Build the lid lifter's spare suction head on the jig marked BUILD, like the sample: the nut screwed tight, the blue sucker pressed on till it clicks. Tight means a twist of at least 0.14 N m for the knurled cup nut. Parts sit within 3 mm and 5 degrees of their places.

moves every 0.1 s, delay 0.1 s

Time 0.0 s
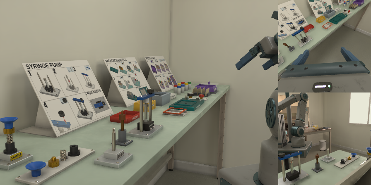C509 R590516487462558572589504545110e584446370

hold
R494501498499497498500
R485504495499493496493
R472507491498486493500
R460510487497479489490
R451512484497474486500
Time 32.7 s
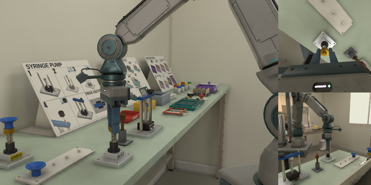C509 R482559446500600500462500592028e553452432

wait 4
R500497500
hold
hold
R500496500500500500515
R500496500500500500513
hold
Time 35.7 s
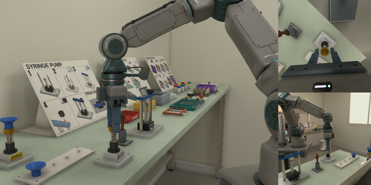C509 R482559446500600500547500412041e562468464

R500500499500440500500
R499501499500441500500e500525522
R500501500500441500500
R500500500500441500500e500526519
R500500500500441500500
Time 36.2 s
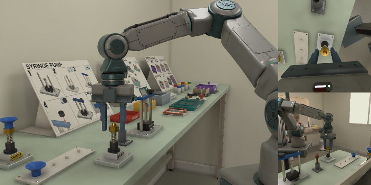C509 R482559446500600500600500506041e563482477

R500500500500441500500e498526516
R500500500500441500500
R500501499500446500500e497523512
R500501499500455500500
R500500499500469500500
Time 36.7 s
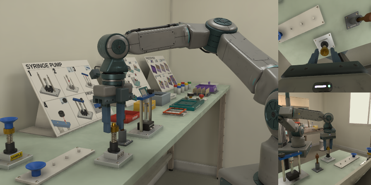C509 R482559446499600500556501583041e562492483

R500499500500485500500
hold
hold
R500501500500501500484
hold
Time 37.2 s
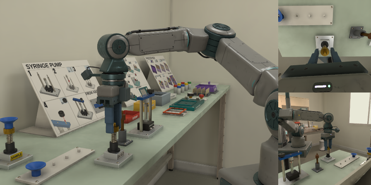C509 R482558446499600500531501595041e562495485

R500500500
hold
R500500499500510500500
R500500499500529500495e500491495
R500500499500545500500
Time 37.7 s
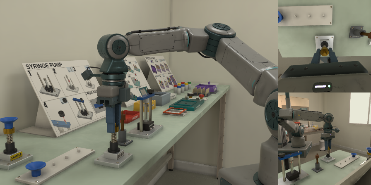C509 R482559446499600500536500593028e562494484

R500500499500554500500e501480489
R500500499500558500500
R500499499500559500500e501476485
R500499500500560500500
R500499500500560500500e500476482
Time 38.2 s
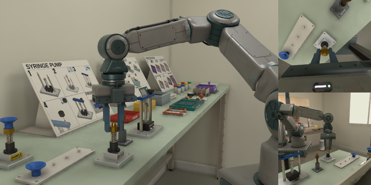C509 R482559446500600500596500529028e563484479

R500499500500559500500
R500499500500559500500e499476480
R500499500501559500500
R500499500501559500500e497477477
R500499500500559500500
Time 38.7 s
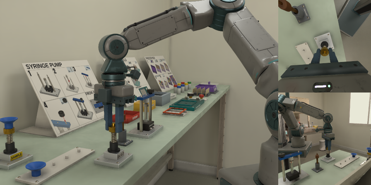C509 R482559446500600499574500432028e563472469

R500499500500560500500
R500499500500560500500e496480475
R500499500500559500500
R500498500500559500500e495485476
R500498500501559500500
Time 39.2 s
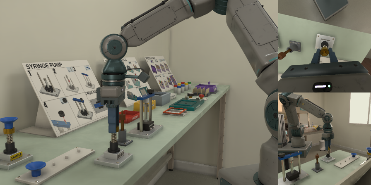C509 R482559446500600499479499402028e561462456

R500498500501559500500e494487477
R500498500501559500500
R500498500500559500500
R500498500500559500500e495491480
R500498500500559500500
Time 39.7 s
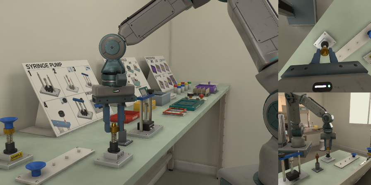C509 R482559446500600500405500468028e557455444

R500498500501560500500
R500498500501560500500e496494483
R500498500501559500500
R500498500500554501500
R500498500500545500500
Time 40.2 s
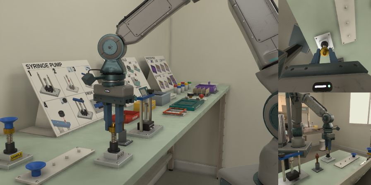C509 R482559446500600500424500566028e555452436

R500498500500530500500
R500498500500515500500
hold
hold
R501498500501499500514
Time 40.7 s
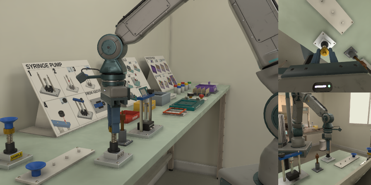C509 R482559446500600499462501593028e553452432

R501498500500499500513
R501499500500500500500
hold
R500501500500497500500
R500500499500480500500e503502508
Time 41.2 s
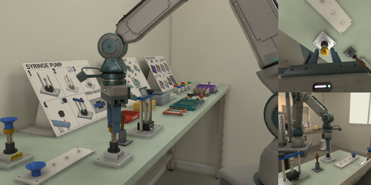C509 R482559446500600500462500592041e553451432

R500500500500462500500
R500500501500449500500
R500500500500444500500e505504515
R500500499500441500500
R500500500500441499500e506507519
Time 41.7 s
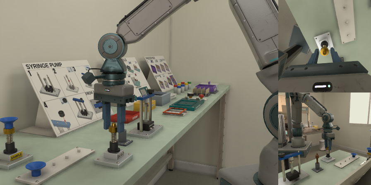C509 R482559446499600500409500542041e556453439

R500500500500441499500
R500501500499441500500
R500500500499441500500e506509521
R500500500500441500500
R500500500500441500500e506513524
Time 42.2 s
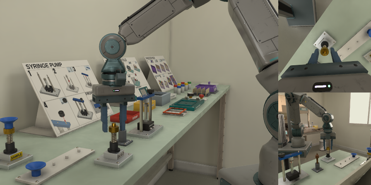C509 R482559446500600499412499452041e558456446

R500501500500441500500
R500501500500441500500e505516526
R500500500500441500500
R500500500500440499500e504519526
R500500500500441500500
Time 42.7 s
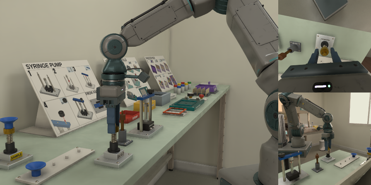C509 R482559446499600499497499400041e561463458

R499501500500441500500e503523526
R500500500500441500500
R500500500500441500500e501525524
R500500500500441500500
R500501499500441500500e500525521
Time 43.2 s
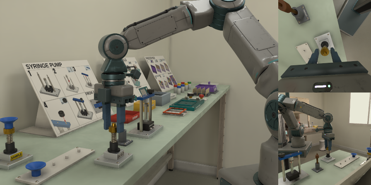C509 R482559446500600499585500447041e563474471

R500501500500441500500
R500501500500441500500e499526517
R500500500500441500500
R500500499500441500500e497526515
R500500499500442500500
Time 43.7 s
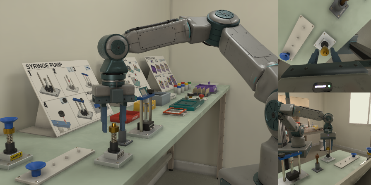C509 R482559446500600499589501546041e563487480

R500501499500450500500
R500500500500461500500e497516507
R500500500500478500500
R500500500500491500500
hold
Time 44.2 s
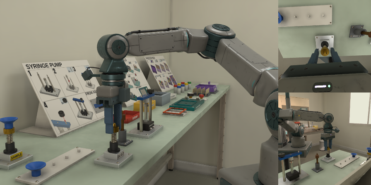C509 R482559446500600499533501594041e562496485

R500500499500500500484
R500500500500501500500
hold
R500500499500500500495
R500500499500503500500
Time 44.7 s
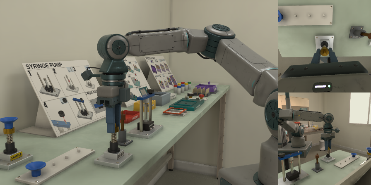C509 R482559446500600500532500595028e562496485

R500500499500519500500
R500500499500538500500e501486493
R500500499500552500500
R500500499500557500500e502478488
R500500499500559500500
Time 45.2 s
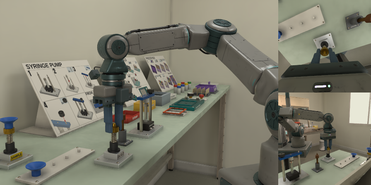C509 R482559446500600499569501572028e562491482

R500500499500559500500e501476485
R500500499501559500500
R500500499500559500500e500476482
R500500500500559500500
R500499500500559500500e499477480
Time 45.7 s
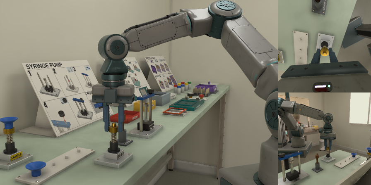C509 R482559446500600500597500478028e563478474

R500499500500560500500
R500499500500560500500e497478477
R500499500500559500500
R500499500500559500500e495481475
R500499500500559500500
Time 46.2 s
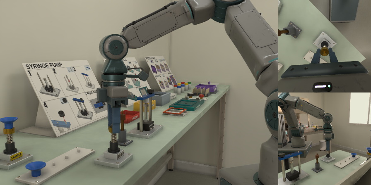C509 R482559446499600499530499405028e562467463

R500499500500559500500e494483476
R500499500500559500500
R500499500500559500500e494487477
R500499500500560500500
R500499500500560500500e494490478
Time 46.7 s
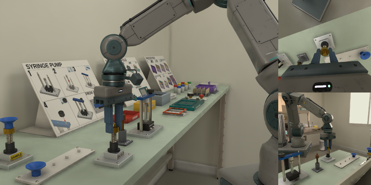C509 R482559446499600499434499425028e559458451

R500499500500559500500
R500498500500559500500e494492481
R500498500501559500500
R500498500500559500500
R500498500500559500500e495495484
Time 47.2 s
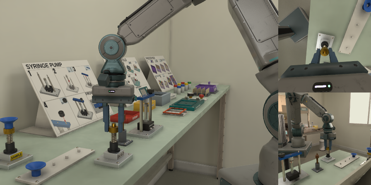C509 R482560446499600499402500520028e556454440

R500498500500558500500
R500498500500550500500
R500498500501539500500
R501498500501522500500
hold
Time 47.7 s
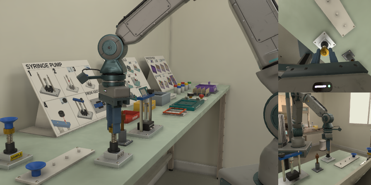C509 R482560446500600500455500589028e553452433

R501498500500501500500
hold
hold
R500498500500500500514
R500498500500500500513
hold
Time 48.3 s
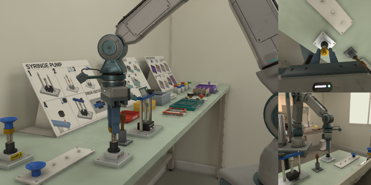C509 R481559446500600500462500592039e553451432

hold
R501501500500489500500e502502506
R501500500500471500500
R501500500500455499500
R500500500500446499500e504504515
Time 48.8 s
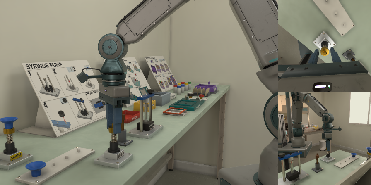C509 R482559446499600500446500584041e554452434

R499501500500442500500
R500500501499441500500
R500500500499441500500e506507519
R500500499500441500500
R500500500500441500500e506509522
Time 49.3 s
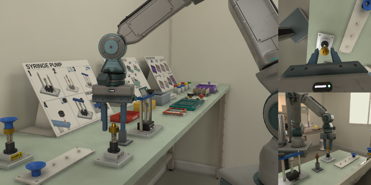C509 R482559446500600500400500501041e557454441

R500500499500441499500
R500500500500441499500e506513524
R500501501500441500500
R500501501500441500500e506515525
R500500500500441500500
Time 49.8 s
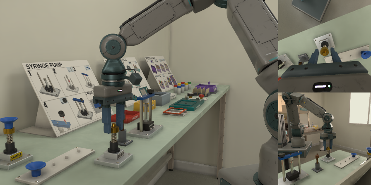C509 R482559446500600500448500415041e560460453

R499500499500441500500e505519526
R500500500500441499500
R500501500500440499500
R500501500500441500500e503522525
R500501499500441500500
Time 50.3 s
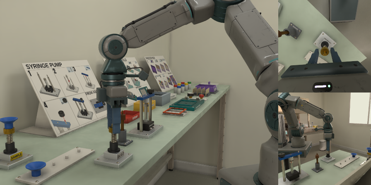C509 R482559446500600500547500412041e562468465

R500500500500441500500e502525523
R500500499500441499500
R500500500500441499500e500526520
R500500500500441500500
R500501500499441500500e499526518
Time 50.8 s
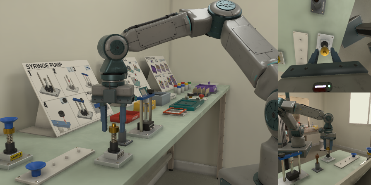C509 R482559446500600500600500496041e563481476

R500501499500441500500
R500501500500440500500e497525514
R500500500500445500500
R500500500500455500500e497520509
R500500500500470500500
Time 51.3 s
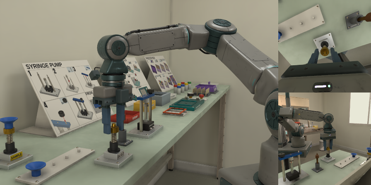C509 R482559446500600500549501587041e562494484

R500500499500485500500
hold
hold
R500500500500501500474
hold
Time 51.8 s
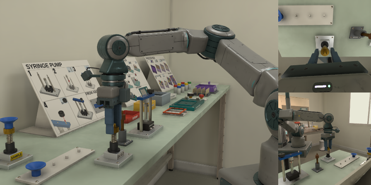C509 R482559446500600500531500595041e561496485

hold
hold
R500500499500510500500
R500500499500528500500
R500500499500545500500e501484492
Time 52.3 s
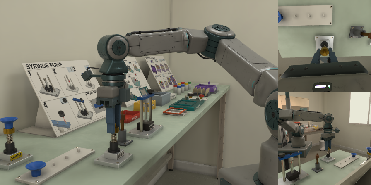C509 R482559446500600500536500593027e562495485

R500500499500554500500
R500500499500557500500
R500500499500558500500e502476486
R500500499500559500500
R500500499500559500500e501477483
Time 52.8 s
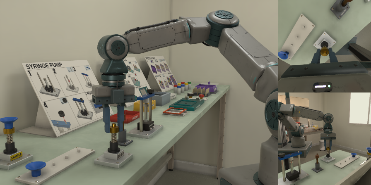C509 R482559446500600500598500520027e563483477

R500500499500558500500
R500500500500558500500e499477481
R500500500500559500500
R500499500501559500500e498478479
R500499500501558500500
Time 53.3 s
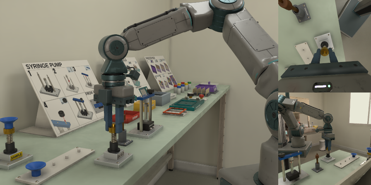C509 R482559446500600499575500434027e563473470

R500499500500558500500
R499499500500558500500e496480475
R499499500501559500500
R499499500501559500500e495483476
R500499500501558500500
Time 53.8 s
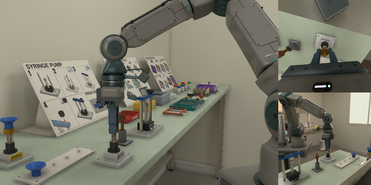C509 R482560446500600499483499401027e560463457

R500499500500558500500
R500499500501558500500e495488477
R500499500501559500500
R500499500500558500500
R500499500501558500500e495491481
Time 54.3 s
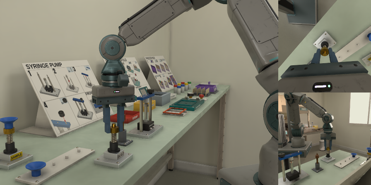C509 R482560446500600499407500463027e558456446

R500499500501558500500
R500498500500557500500
R500498500500555500500e496495485
R500498500500549500500
R500498500500542500500
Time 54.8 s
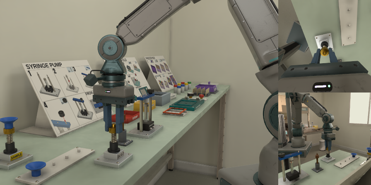C509 R482560446500600499424500565027e554453436

R500498500501534500500
R500499500501526500500
R500499500500516500500
R501499500500508500500
hold
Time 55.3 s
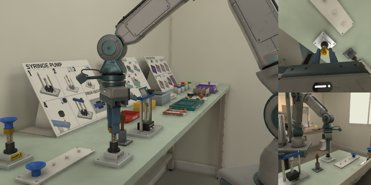C509 R482560446500600500460500592027e553452432

hold
R500499500500501500500
hold
R500499500500501500517
hold
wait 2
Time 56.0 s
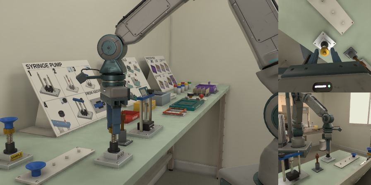C509 R482559446500600500461500592044e553452432

R500497499500496501500
R499492499500488502500e507498502
R495490496500476503503e507498504
R487492491501465504500e503501506
R478496484502456505503e498504507
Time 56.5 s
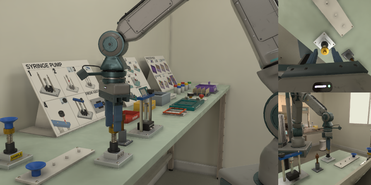C509 R481557445498600500447499585047e555451433

R473499479503452506500e493507510
R471501478504450506503e490509511
R470502478506450506500e488510512
R470502477507450506504e486511511
R470501477508450506500e485511511
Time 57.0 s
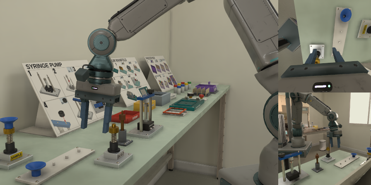C509 R468556436488599500402488518053e552454438

R470502478509451506503e484512510
R470502478511451506500e483513509
R470502478512451506503e482514508
R470502478513452506500e482515507
R471505480514454506500e481516505
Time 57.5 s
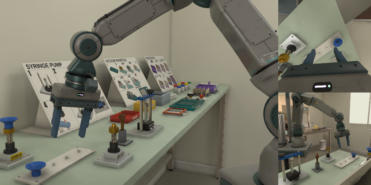C509 R453557424476597501426483435063e543461443

R473508482514457505500e480516504
R478510486512465504503e482514504
R485512492509476503500e486511503
R491510497506486502500
R496507500503493501500
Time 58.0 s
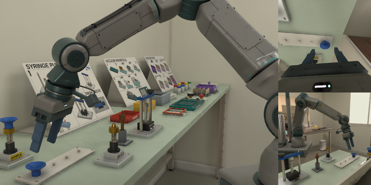C509 R441561416467594503484497401066e534468445

R498504500
R499502500500499501500
hold
hold
hold
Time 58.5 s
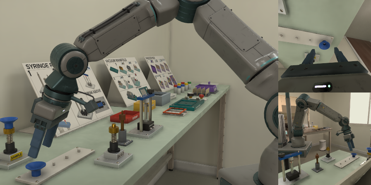C509 R440563416465594503491500400066e533469445

hold
hold
R500501500
R500502500
hold
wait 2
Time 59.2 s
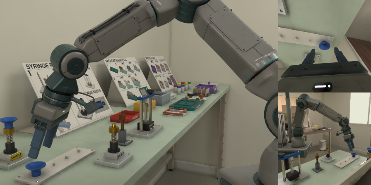C509 R440564416465594503491500400066e533470445

R498506500
R496514500
R493522501
R492525501
R493521501
R495513500
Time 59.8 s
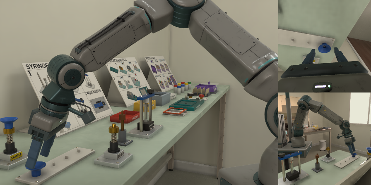C509 R437571416465594503490500400066e528473445

R497507501e495507502
R499504500e497505503
hold
R500500500
hold
